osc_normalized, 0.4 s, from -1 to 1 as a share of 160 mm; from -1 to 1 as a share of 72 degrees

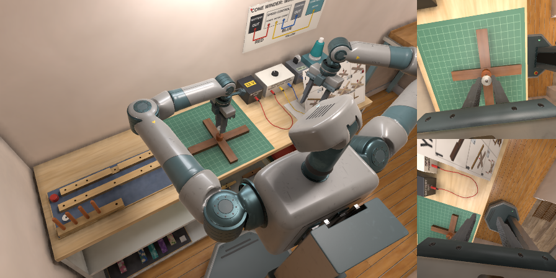R 407 -351 249, -3 14 -99, -97 -25 0, 60. L 552 -11 105, 0 0 -100, -100 -9 0, 29. Base. Camera -155 410 1101, 54 -27 -80, -42 -90 3

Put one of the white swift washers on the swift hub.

[0.000, 0.000, 0.000, 0.000, 0.000, 0.000, 0.06, 0.003, 0.006, -0.042, 0.000, 0.000, 0.000, 0.62, 0.000, 0.000, 0.000]
